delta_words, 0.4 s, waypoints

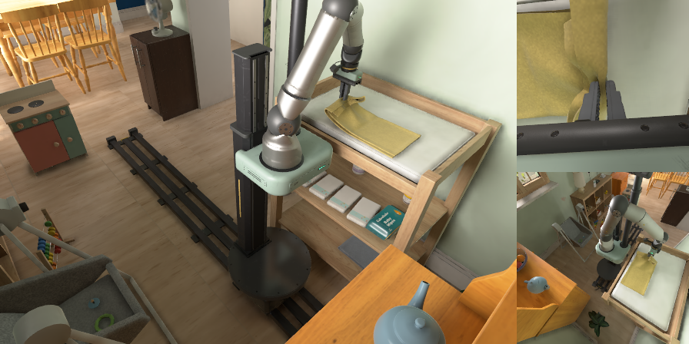R 363 699 1317, 0 100 0, -66 0 75, 8. Base. Camera 1689, 0 65 76, 100 -1 0

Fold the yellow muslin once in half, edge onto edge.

R left 16 down 38 away 17 tipaway 0 close 1 B500500500
